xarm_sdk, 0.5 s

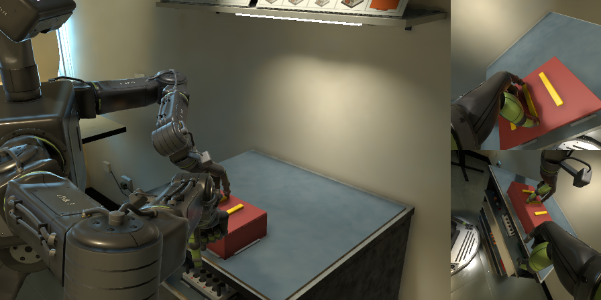R 321 -144 105, 1 0 -100, 37 93 1, 24, tips 15 20 124, 15 74 125, 7 44 74, -10 40 66, -22 39 60. L 394 86 89, 1 -1 -100, -87 -50 -1, 58, tips 16 2 124, 15 -98 126, 7 -45 63, -10 -43 56, -22 -42 51. Base. Camera 202 -884 640, 21 90 -38, 97 -24 -2
right.set_servo_cartesian([321.1, -144.4, 104.7, 179.7, 0.3, 158.4])
right.set_gripper_position(213)
right.move_thumb(15.0, 19.6, 124.3)
right.move_index(15.1, 73.6, 125.3)
right.move_middle(6.7, 43.7, 73.7)
right.move_ring(-9.8, 39.8, 65.8)
right.move_little(-21.7, 39.3, 59.5)
left.set_servo_cartesian([394.4, 85.5, 89.2, -179.7, -0.8, -60.2])
left.set_gripper_position(518)
left.move_thumb(15.6, 2.3, 124.2)
left.move_index(14.9, -97.9, 125.6)
left.move_middle(6.5, -44.6, 62.8)
left.move_ring(-10.4, -42.9, 55.6)
left.move_little(-22.1, -41.5, 50.8)
base.move(0.0, 0.0, 0.0)

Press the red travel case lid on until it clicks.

right.set_servo_cartesian([321.0, -144.5, 104.9, 179.7, 0.2, 158.5])
right.set_gripper_position(208)
right.move_thumb(15.1, 18.9, 124.3)
right.move_index(15.1, 73.7, 125.2)
right.move_middle(6.6, 43.7, 73.8)
right.move_ring(-9.9, 39.8, 65.8)
right.move_little(-21.2, 39.3, 58.9)
left.set_servo_cartesian([392.7, 85.5, 76.2, -179.5, -0.4, -60.2])
left.set_gripper_position(382)
left.move_thumb(15.3, -13.6, 125.2)
left.move_index(15.1, -84.0, 127.6)
left.move_middle(6.6, -44.6, 62.7)
left.move_ring(-10.7, -42.4, 56.1)
left.move_little(-21.5, -41.6, 51.6)
base.move(-0.1, 0.0, 0.0)
